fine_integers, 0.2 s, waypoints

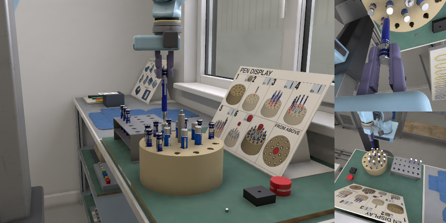R 81 -434 288, 0 0 -100, -13 -99 0, 14. Camera -627 -163 350, 92 -35 -20, -36 -93 0
8114,-43404,28803,31344,-2049,-39,1383

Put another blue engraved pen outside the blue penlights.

4472,-43775,28557,30934,-5479,-43,894
